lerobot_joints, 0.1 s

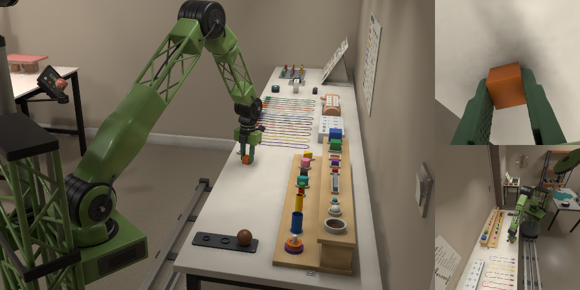R joints -12 45 104 0 31 -3, 844 161 12, 0 0 -100, 25 -97 0, 31. Torso joints 550. Base. Camera -374 -1151 826, 58 72 -38, 78 -63 0
{"j1.pos": -11.6, "j2.pos": 45.1, "j3.pos": 103.8, "j4.pos": 0.0, "j5.pos": 30.8, "j6.pos": -2.7, "grip.pos": 29, "t1.pos": 550.1, "forward.pos": 0.0, "left.pos": 0.0, "turn_left.pos": 0.0}

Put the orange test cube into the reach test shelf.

{"j1.pos": -11.6, "j2.pos": 44.6, "j3.pos": 103.8, "j4.pos": 0.0, "j5.pos": 31.3, "j6.pos": -2.7, "grip.pos": 20, "t1.pos": 550.2, "forward.pos": 0.0, "left.pos": 0.0, "turn_left.pos": 0.0}
